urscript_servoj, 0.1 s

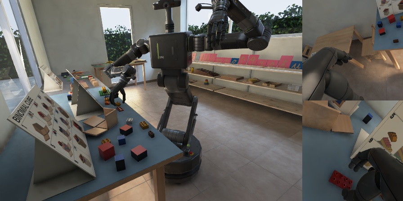R joints 46 46 -64 124 20 -102 94, 421 -214 791, 0 0 -100, 85 -52 0, 46, tips 15 16 124, 24 77 125, 6 77 126, -10 40 66, -22 39 60. L joints 87 77 -38 123 86 -102 42, 377 342 1127, 0 0 -100, -100 0 0, 96, tips 15 12 123, 21 -106 124, 4 -106 125, -13 -107 122, -28 -104 102. Torso joints 253. Base. Camera 1168 445 1146, -82 -46 -34, -46 88 -6
servoj([0.8075, 0.8071, -1.1242, 2.1713, 0.3531, -1.7772, 1.6321]) # right
rq_move(132) # right
set_thumb([0.015, 0.016, 0.124]) # right
set_index([0.024, 0.077, 0.125]) # right
set_middle([0.006, 0.077, 0.126]) # right
set_ring([-0.010, 0.040, 0.066]) # right
set_little([-0.022, 0.039, 0.060]) # right
servoj([1.5130, 1.3397, -0.6684, 2.1536, 1.5057, -1.7720, 0.7304]) # left
rq_move(0) # left
set_thumb([0.015, 0.012, 0.123]) # left
set_index([0.021, -0.106, 0.124]) # left
set_middle([0.004, -0.106, 0.125]) # left
set_ring([-0.013, -0.107, 0.122]) # left
set_little([-0.028, -0.104, 0.102]) # left
set_torso([0.253])
set_base([0.000, 0.000, 0.0000])

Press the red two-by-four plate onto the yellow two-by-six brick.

rq_move(128) # right
set_thumb([0.015, 0.013, 0.125]) # right
set_index([0.023, 0.082, 0.126]) # right
set_middle([0.005, 0.071, 0.123]) # right
set_ring([-0.010, 0.041, 0.066]) # right
set_little([-0.021, 0.039, 0.059]) # right
set_base([0.000, 0.000, 0.0001])
